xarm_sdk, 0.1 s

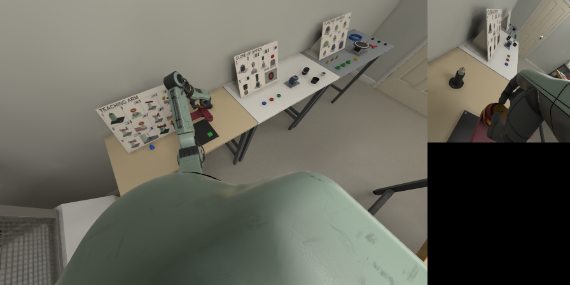R 637 -321 189, 1 0 -100, -13 -99 0, 11, tips 24 36 128, 23 78 130, 8 54 76, -13 52 67. Base. Head -34 60. Camera 86 -38 830, 41 -28 -87, -56 -83 0
arm.set_servo_cartesian([637.0, -321.2, 189.3, -179.8, -0.6, -7.5])
arm.set_gripper_position(80)
arm.move_thumb(23.7, 35.8, 128.4)
arm.move_index(23.3, 77.6, 130.4)
arm.move_middle(8.1, 54.1, 76.0)
arm.move_ring(-13.3, 51.7, 67.4)
base.move(0.0, 0.0, 0.0)
head.move(-34.1, 60.1)

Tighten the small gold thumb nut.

arm.set_servo_cartesian([635.0, -318.8, 189.1, -180.1, 0.1, -14.5])
arm.set_gripper_position(55)
arm.move_thumb(22.7, 36.8, 127.9)
arm.move_index(23.3, 77.1, 129.9)
arm.move_middle(8.1, 53.3, 76.7)
arm.move_ring(-13.3, 51.0, 67.7)
base.move(-0.1, 0.0, 0.0)
head.move(-33.9, 60.1)
